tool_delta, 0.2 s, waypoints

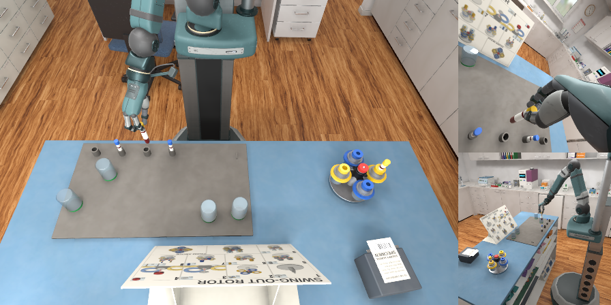R -240 647 537, -1 100 -1, -37 -1 -93, 9, tips 15 34 124, 22 56 125, 4 60 125. Base. Camera 862, 3 83 56, 100 -4 0

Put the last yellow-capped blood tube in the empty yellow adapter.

R556486498500500486491t501510498i499494498m500496499 B500500500
